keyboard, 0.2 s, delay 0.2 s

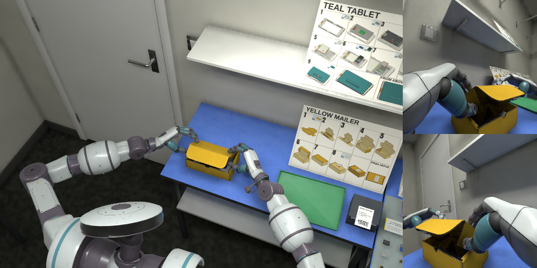R 39 1576 1080, -69 52 51, 16 -58 80, 35, tips 21 31 153, 30 85 155, 6 87 155. L -137 1577 1157, 84 52 -15, -47 58 -67, 34, tips 22 -31 154, 31 -85 155, 6 -86 156. Base. Camera 2487, -5 79 61, 100 6 0

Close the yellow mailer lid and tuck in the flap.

R> x2 index 0 1 -1 L> s1 x2 middle 0 1 -1
